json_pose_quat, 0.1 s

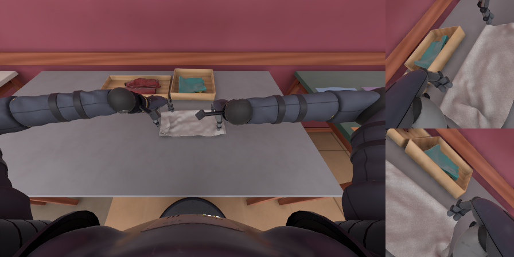R 493 -105 66, 13 -3 -99, 99 9 13, 79, tips 15 0 125, 24 94 125, 6 94 125, -10 40 66, -21 39 59. L 506 129 67, 9 -5 -99, -84 52 -11, 79, tips 15 0 124, 24 -94 125, 7 -94 125, -10 -41 66, -21 -39 60. Base. Head 0 54. Camera 123 0 506, 58 0 -81, 0 -100 0
{"right": {"position": [0.493, -0.105, 0.066], "rotation": [0.057, 0.675, 0.735, 0.035], "gripper": 0.079, "thumb": [0.015, 0.000, 0.125], "index": [0.024, 0.094, 0.125], "middle": [0.006, 0.094, 0.125], "ring": [-0.010, 0.040, 0.066], "little": [-0.021, 0.039, 0.059]}, "left": {"position": [0.506, 0.129, 0.067], "rotation": [0.029, -0.485, 0.873, -0.046], "gripper": 0.079, "thumb": [0.015, 0.000, 0.124], "index": [0.024, -0.094, 0.125], "middle": [0.007, -0.094, 0.125], "ring": [-0.010, -0.041, 0.066], "little": [-0.021, -0.039, 0.060]}, "base": [0.000, 0.000, 0.000], "head": [0.001, 0.948]}

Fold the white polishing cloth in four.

{"right": {"position": [0.511, -0.103, 0.059], "rotation": [0.030, 0.692, 0.721, 0.019], "ring": [-0.010, 0.041, 0.066], "little": [-0.022, 0.040, 0.058]}, "left": {"position": [0.514, 0.116, 0.060], "rotation": [0.015, -0.463, 0.886, -0.025], "middle": [0.006, -0.094, 0.125], "little": [-0.021, -0.039, 0.059]}}
